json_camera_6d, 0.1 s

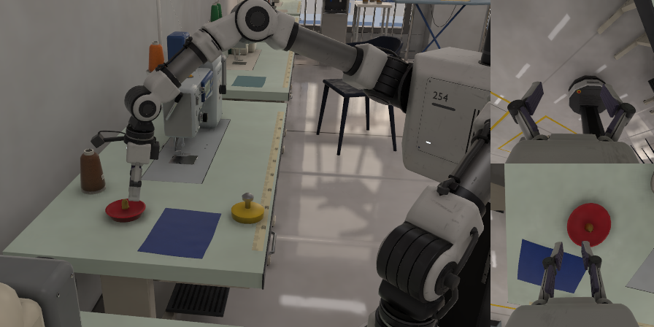R -266 65 1183, -17 91 37, -20 -40 89, 33. L 186 307 631, -1 91 41, -62 -33 71, 96. Camera 635, 1 -91 -41
{"right": {"position": [-0.266, 0.065, 1.183], "rotation": [-0.965, -0.078, -0.250, -0.199, -0.402, 0.894], "gripper": 0.033}, "left": {"position": [0.186, 0.307, 0.631], "rotation": [-0.786, 0.248, -0.566, -0.618, -0.329, 0.714], "gripper": 0.096}}

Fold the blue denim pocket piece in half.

{"right": {"position": [-0.244, 0.075, 1.159], "rotation": [-0.984, -0.077, -0.161, -0.117, -0.405, 0.907], "gripper": 0.033}, "left": {"position": [0.186, 0.307, 0.632], "rotation": [-0.786, 0.248, -0.566, -0.618, -0.329, 0.714], "gripper": 0.096}}
